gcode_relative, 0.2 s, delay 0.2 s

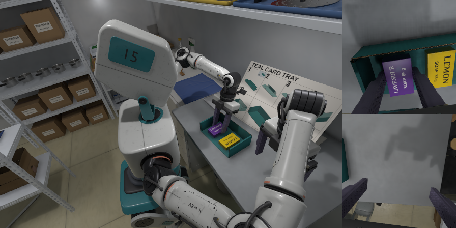R 419 -292 1012, 0 1 -100, 11 -99 -1, 128. L 384 35 894, -23 -8 -97, 28 -96 1, 54. Base. Camera 101 -528 1538, 7 76 -64, 96 -22 -15

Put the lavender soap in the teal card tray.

T2 G91 G1 X-0.3 Y-0.2 Z-1.6 A0.0 B0.0 C0.0 S68.5
